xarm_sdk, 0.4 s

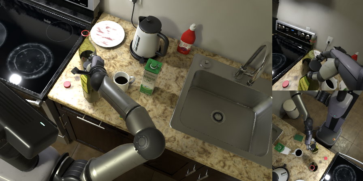R 489 27 1196, 10 58 -81, 99 1 13, 35, tips 13 13 104, 20 59 106, 5 62 105, -8 34 55. Camera -13 -303 2091, 47 10 -88, 38 -92 9
arm.set_servo_cartesian([488.6, 27.0, 1195.5, 170.9, -35.2, 96.1])
arm.set_gripper_position(372)
arm.move_thumb(13.2, 12.6, 104.3)
arm.move_index(20.4, 59.1, 105.5)
arm.move_middle(5.1, 61.7, 105.1)
arm.move_ring(-8.3, 33.6, 55.4)

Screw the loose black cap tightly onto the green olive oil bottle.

arm.set_servo_cartesian([488.5, 26.8, 1192.4, 170.9, -35.2, 96.1])
arm.set_gripper_position(161)
arm.move_thumb(16.5, 53.2, 89.3)
arm.move_index(17.6, 40.2, 98.8)
arm.move_middle(4.0, 41.9, 97.4)
arm.move_ring(-8.3, 33.6, 52.5)
